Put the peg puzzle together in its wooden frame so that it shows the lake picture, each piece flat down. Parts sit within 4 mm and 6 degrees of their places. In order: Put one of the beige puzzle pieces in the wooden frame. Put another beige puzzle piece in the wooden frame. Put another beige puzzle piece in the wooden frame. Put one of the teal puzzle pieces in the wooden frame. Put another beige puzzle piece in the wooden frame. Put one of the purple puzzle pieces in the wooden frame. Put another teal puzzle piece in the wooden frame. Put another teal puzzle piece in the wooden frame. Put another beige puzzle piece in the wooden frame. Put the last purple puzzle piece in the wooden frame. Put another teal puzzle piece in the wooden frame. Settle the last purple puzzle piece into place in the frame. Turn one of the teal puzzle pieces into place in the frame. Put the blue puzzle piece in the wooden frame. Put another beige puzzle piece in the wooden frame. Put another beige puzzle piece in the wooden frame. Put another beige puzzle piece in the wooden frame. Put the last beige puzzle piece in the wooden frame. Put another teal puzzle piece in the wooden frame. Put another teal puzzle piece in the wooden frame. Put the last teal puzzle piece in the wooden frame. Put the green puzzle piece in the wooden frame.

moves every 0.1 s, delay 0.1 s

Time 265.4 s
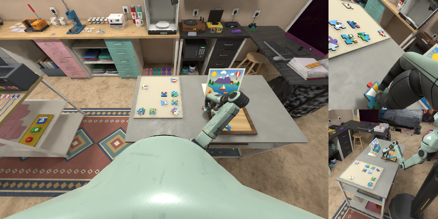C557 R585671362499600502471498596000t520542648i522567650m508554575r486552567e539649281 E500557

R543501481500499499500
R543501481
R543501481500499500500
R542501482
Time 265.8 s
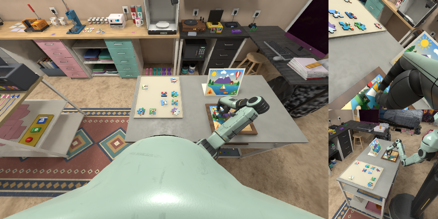C557 R604671353499600502470498595000t520542648i522567650m508554575r486552567e550643279 E500557

R542501482499499499500
R541501483
R540501484500499499500
R534502486
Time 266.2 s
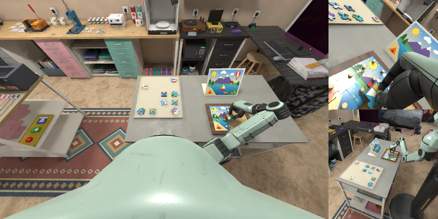C557 R623672346498600501469498595000t520542648i522567650m508554575r486552567e562634278 E500557

R528502488500499499500
R521503491
R514504493500499499500
R507508495
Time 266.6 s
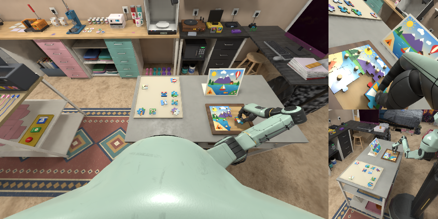C557 R635673341498600501467498594000t520542648i522567650m508554575r486552567e570627277 E500557

R502510498
R498509500
R497507500
R498506500
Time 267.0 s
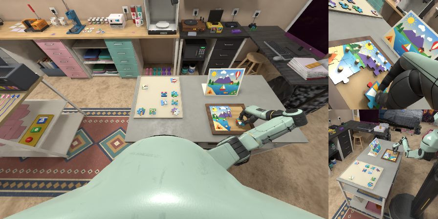C557 R637677340499600501467498594000t520542648i522567650m508554575r486552567e570627277 E500557

R498505500
hold
hold
hold
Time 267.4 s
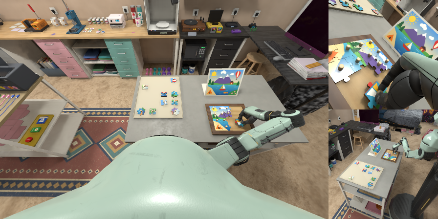C557 R637678340499600501467498594000t520542648i522567650m508554575r486552567e570627277 E500557

hold
hold
R498499499
R498499498
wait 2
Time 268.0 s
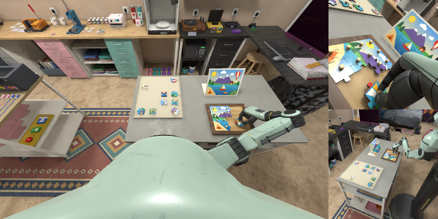C557 R637678340499600501467498594000t520542648i522567650m508554575r486552567e570627276 E500557

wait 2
R498501500502500500500
R498503499503500501500t501512497
R498505499503500501500
R498505499502500501500
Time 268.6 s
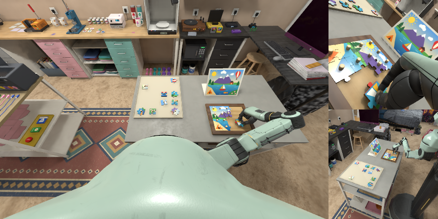C557 R637679340498600504467495594000t520542648i522567650m508554575r486552567e570628275 E500557

R498505499502500501500
R499503500
R498503499
R498502499
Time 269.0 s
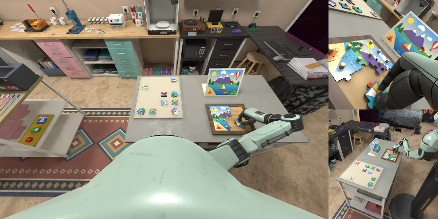C557 R637681340497600506467493594000t520543649i522567650m508554575r486552567e570628275 E500557

R498502500
R498501500
hold
R498501499
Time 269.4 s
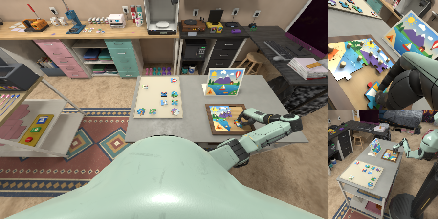C557 R637682340497600506467493594000t520543649i522567650m508554575r486552567e570628275 E500557

hold
R498501500
Rt501508497i501490497
Rt501506498i501493498
Rm500500501
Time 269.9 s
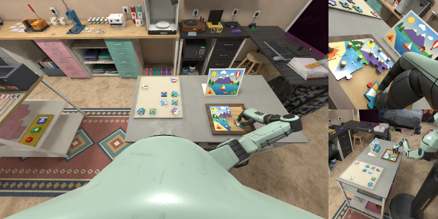C557 R637682340497600506467493594000t520542648i522568651m508554576r486552567e570628275 E500557

hold
Rt501504499i501496499
Rt500501500i500499500m500500499
Rt500499500i500501500m500500499
hold
Rt500499500i500501500
Rt500499500i500501500
Rt500496500i499504500
Rt500491500i498509499m500500502r500498505
Rt500489500i498510500m500498509r500499506
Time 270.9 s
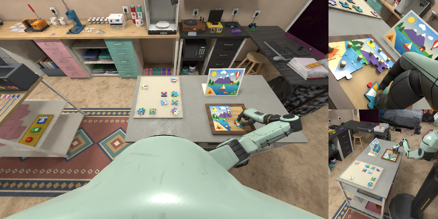C557 R637682340497600506467493594005t519538649i521571651m508554575r486552567e570628275 E500557

Rt500490500i499507500m500499506r500499506
Rm500499509r500499506
Rt500496500m500500506r500499505
Rt500498500m500500506r500498505
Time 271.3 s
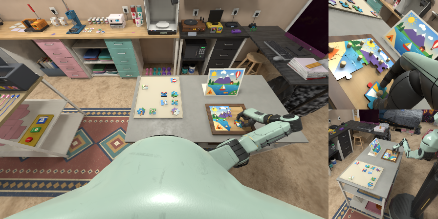C557 R637682340497600506467493594019t519528648i520580651m508552585r486550576e570628275 E500557

Rt500499500
Rt500501500
hold
Rt500502500m500500501
hold
R497498499t500502501
R498496500t500502501
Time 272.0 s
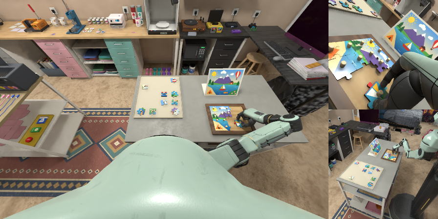C557 R637682340497600506467493594018t519529648i520580651m508552590r486548580e570628275 E500557

R498494500t500502500
R498492500t500503500
R498491500
R498487500
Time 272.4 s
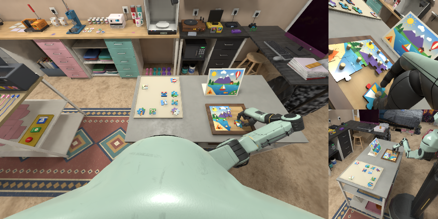C557 R637679340497600506467493594015t520532649i520580651m508552590r486548580e570627275 E500557

R498485500500501500500
R498487500500503500500
R497490501500507500500
R495494503500511500500
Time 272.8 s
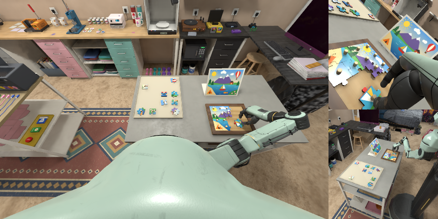C557 R637673340497600507470493595014t520533649i520580651m508552590r486548580e569629275 E500557

R494497506499514500500
R492499508499516500500
R490499510499517500500
R488500512499517500500
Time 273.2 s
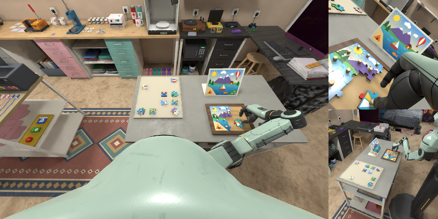C557 R635671342498600506492494600014t520533649i520580651m508552590r486548580e562636274 E500557

R488500512500516500500
R488500512500516500500
R489500511499517499500
R490501511499517499500
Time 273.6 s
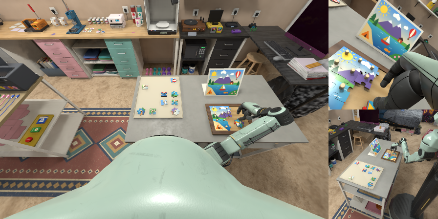C557 R631671347500600505518495598014t520533649i520580651m508552590r486548580e553643275 E500557

R490501511499516500500
R489501512499516500500
R489502512499516500500
R489503512499516500500
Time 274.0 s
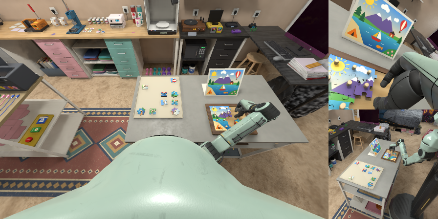C557 R627671351501600504542496591014t520533649i520580651m508552590r486548580e546646277 E500557

R490503511499516500500
R490504509500516500500
R492504507500515500500
R495504505499512500500
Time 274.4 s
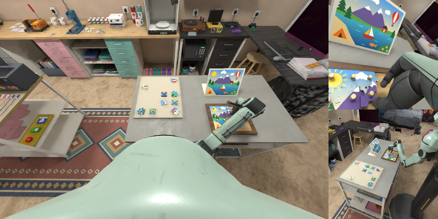C557 R624673354501600503563497577014t520533649i520580651m508552590r486548580e541649280 E500557

R497505503499509500500
R498507501499506500500
R498509500500503500500
R499510500
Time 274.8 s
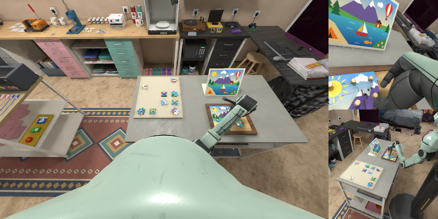C557 R623675355501600502572498569014t520533649i520580651m508552590r486548580e539650280 E500557

R499511500
R499509500
R498507500
R498506500
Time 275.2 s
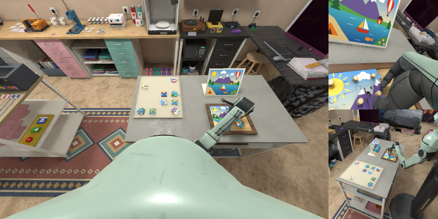C557 R623679355500600502573498569014t520533649i520580651m508552590r486548580e538650279 E500557

R499505500
hold
R499501500
hold
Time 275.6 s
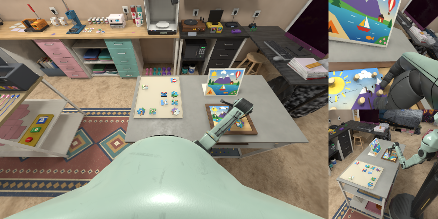C557 R623681355501600502573498569014t520533649i520580651m508552590r486548580e537651279 E500557

hold
R498500500499501499500t500504500i501495500
R498500501t500506500i501493500
Ri501493500
Rt500506500i501493500
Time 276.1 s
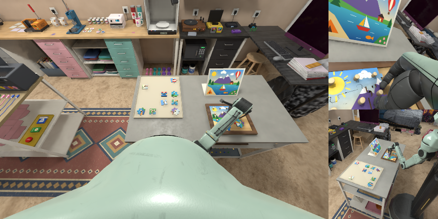C557 R623680355501600501573498568007t520537649i521575651m508552590r486548580e537651279 E500557

Rt500505500i501493500
Rt500505500i501493500
hold
Rt500506498i501494498m500500499r500500499
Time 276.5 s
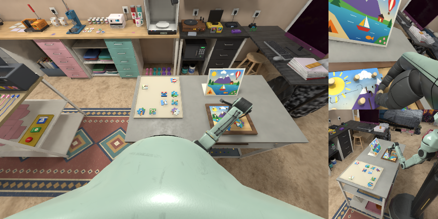C557 R623680355501600501573498568000t520541650i522569651m508552590r486548580e537651280 E500557

R499500500t501510496i502490496m500500496r500500497
R499499500t501514495i502487495r500500496
R499498500m500500496
R500498499500501500500i502486495m500500496r500500497
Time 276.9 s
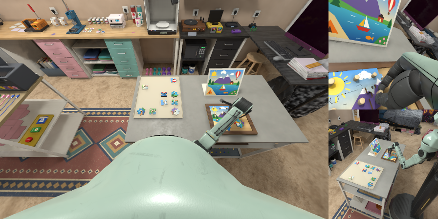C557 R623680355501600501573498568000t519543648i522568651m508552586r486548576e537650280 E500557

R501499499t502513496m500500496r500500497
R502500499500501500500m500500496r500500497
R502500499m500500496r500501497
R501500499m500500496r500501497
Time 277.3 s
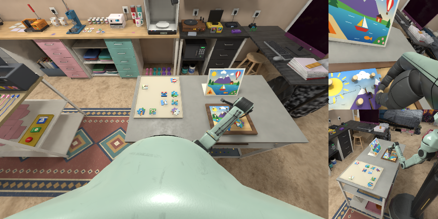C557 R624679355501600501574498567000t519543648i523567651m508552581r486548573e538650280 E500557

hold
Rt503513496m500501497r500501497
hold
hold
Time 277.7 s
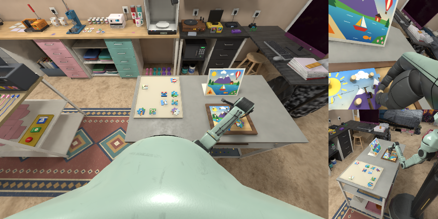C557 R624679355501600501574498567000t519543648i523567651m508553577r486550569e538650280 E500557

R499501500500501500500m500501499r500502499
R499501500501502499500
R498501500501502499500
R498501499501502499500
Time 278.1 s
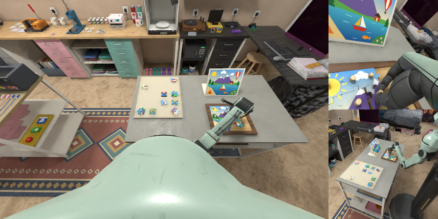C557 R624679355502600502575497566000t520543648i523567651m508554576r486552568e537651279 E500557

R498501500502503498500
R498501500502504498500
R499501500501504499500
R499502500501503499500
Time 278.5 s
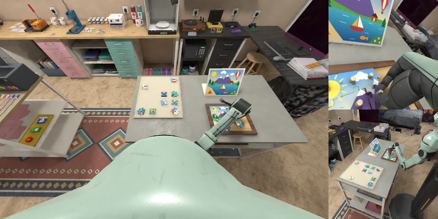C557 R624680354504600505579494562000t520543648i523567651m508554576r486552568e536652279 E500557

R498502500
R498501500501501499500
hold
hold
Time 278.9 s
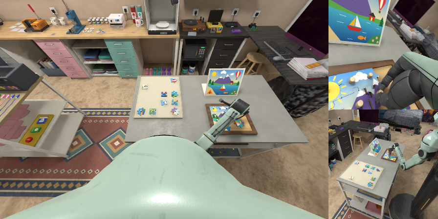C557 R624680354505600506580492559000t520543648i523567651m508554576r486552568e534653278 E500557

hold
hold
R499500500500499500500
R499501500t504513496
R499502500
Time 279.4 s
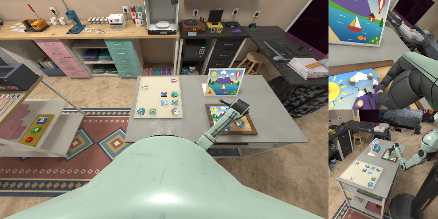C557 R624680354505600506580492560000t520543648i523567651m508554576r486552568e535652278 E500557

R499503500
hold
R498502500
R499502500
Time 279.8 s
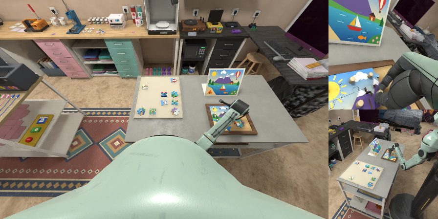C557 R624681354505600506580492560000t521543648i523568651m508554576r486552568e534653278 E500557

R499503500
R499504500
R499501500
hold
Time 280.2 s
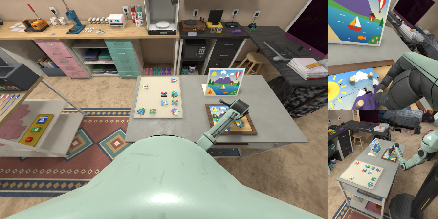C557 R624681354505600506580492560000t521543648i523568651m508554576r486552568e535652278 E500557

hold
hold
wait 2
R498500500500499500500
R498500500500498500500
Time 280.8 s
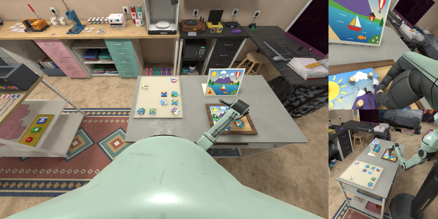C557 R624681354505600506579492560000t521543648i523568651m508554576r486552568e535653278 E500557

R499500500500498499500
R499500500500497499500
R499500500500497500500
R499500500500497500500
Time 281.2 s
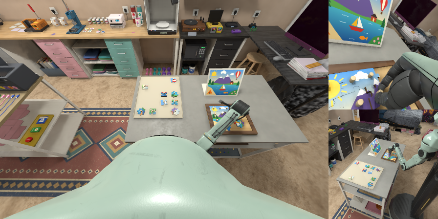C557 R624680354505600506577492563000t521543648i523568651m508554576r486552568e535653277 E500557

R499500500
R499500500500499500500
hold
R498500500500499500500
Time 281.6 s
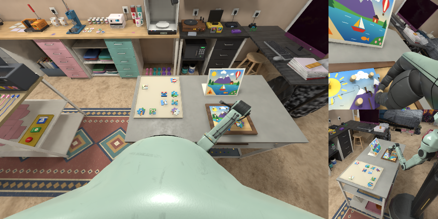C557 R624680354505600506575492565000t521543648i523568651m508554576r486552568e535652277 E500557

hold
R499501500
R499501500
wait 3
R499501500500499500500
